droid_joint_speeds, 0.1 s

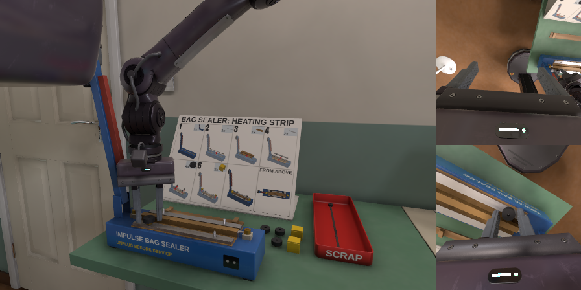R joints 95 8 -128 109 -53 -6 -25, 336 -24 87, 0 0 -100, -53 85 0, 32. L joints 140 44 -132 97 -83 33 132, 494 289 401, 0 0 -100, 0 -100 0, 110. Torso joints 831. Base. Camera -130 -349 341, 92 33 -18, 34 -94 0

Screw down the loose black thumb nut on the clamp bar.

[0.01, 0.04, -0.01, 0.06, 0.03, -0.06, -0.01, 0.71, 0.00, 0.00, 0.00, 0.00, 0.00, 0.00, 0.00, 0.00, 0.000, 0.000, 0.000, 0.00]
